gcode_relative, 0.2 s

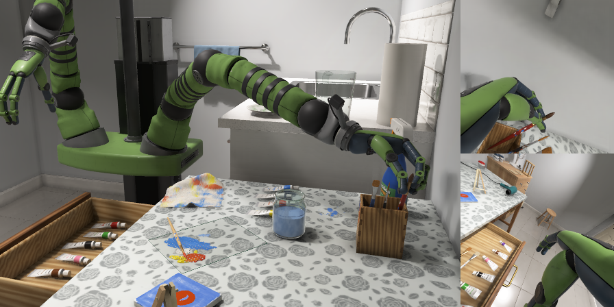R 623 93 225, 0 0 -100, 100 0 0, 118, tips 15 -28 141, 23 110 144, 6 110 144. L 700 950 157, 81 34 -48, 33 -94 -12, 5, tips 15 -32 146, 23 -51 144, 6 -52 144. Camera 1455 835 423, -92 -26 -29, -27 96 0

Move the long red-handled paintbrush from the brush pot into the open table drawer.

T2 G91 G1 X6.8 Y-8.2 Z33.6 A0.0 B0.0 C0.0 S0.0
